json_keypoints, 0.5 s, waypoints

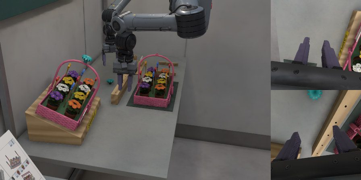R 459 -78 178, -4 5 -100, -85 -53 1, 75. L 239 459 282, 0 0 -100, 100 0 0, 30. Base. Camera -35 1593 834, 18 -88 -43, -98 -21 3
{"right": {"points": [463.7, -84.2, 297.7, 499.0, -52.6, 177.7, 418.8, -102.9, 178.2]}, "left": {"points": [238.8, 459.1, 401.8, 263.9, 459.0, 281.8, 213.5, 459.0, 281.8]}, "base": [0.0, 0.0, 0.000]}

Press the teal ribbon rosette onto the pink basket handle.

{"right": {"points": [489.6, -143.6, 201.6, 537.0, -143.4, 81.6, 442.2, -143.6, 81.6]}, "left": {"points": [238.9, 459.1, 401.7, 264.0, 459.0, 281.7, 213.6, 459.0, 281.8]}, "base": [-0.1, -0.1, 0.000]}
